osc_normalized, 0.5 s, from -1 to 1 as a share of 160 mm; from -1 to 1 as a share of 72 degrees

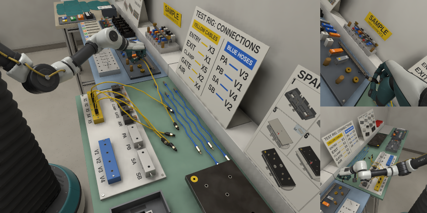R 559 -497 955, 22 -18 -96, 86 -43 27, 2, tips 18 35 106, 19 58 108, 7 45 62, -10 43 56, -22 42 51. Base. Camera -312 -964 1480, 71 29 -64, 38 -92 0

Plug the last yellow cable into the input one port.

[-0.324, 0.371, 0.146, -0.459, 0.059, 0.094, 0.99, 0.005, 0.045, -0.026, 0.008, -0.039, -0.027, 0.000, 0.000, 0.000, 0.000, 0.000, 0.000, 0.000, 0.000, 0.000, 0.000, 0.000, 0.000]
